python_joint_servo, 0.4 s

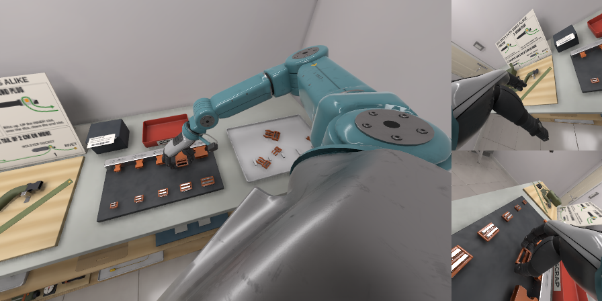R joints 85 61 -104 113 75 -31 -3, 446 -196 43, 4 1 -100, 54 84 3, 40, tips 12 16 125, 23 69 124, 6 74 126. L joints 52 36 -24 129 41 -115 44, 462 226 227, 0 0 -100, -100 0 0, 96, tips 15 12 123, 21 -106 124, 4 -106 125. Torso joints 329. Base. Head -49 52. Camera 110 -57 529, 41 -47 -78, -75 -66 0
right.servo_j([1.476, 1.066, -1.818, 1.967, 1.312, -0.546, -0.055])
right.gripper.move(0.040)
right.move_thumb(0.012, 0.016, 0.125)
right.move_index(0.023, 0.069, 0.124)
right.move_middle(0.006, 0.074, 0.126)
left.servo_j([0.905, 0.631, -0.421, 2.252, 0.715, -2.009, 0.766])
left.gripper.move(0.096)
left.move_thumb(0.015, 0.012, 0.123)
left.move_index(0.021, -0.106, 0.124)
left.move_middle(0.004, -0.106, 0.125)
torso.move(0.329)
base.move(0.000, 0.000, 0.000)
head.move(-0.850, 0.899)

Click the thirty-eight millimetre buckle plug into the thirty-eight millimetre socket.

right.servo_j([1.476, 1.064, -1.818, 1.966, 1.311, -0.547, -0.054])
right.gripper.move(0.063)
right.move_thumb(0.014, 0.007, 0.125)
right.move_index(0.023, 0.085, 0.125)
right.move_middle(0.006, 0.085, 0.126)
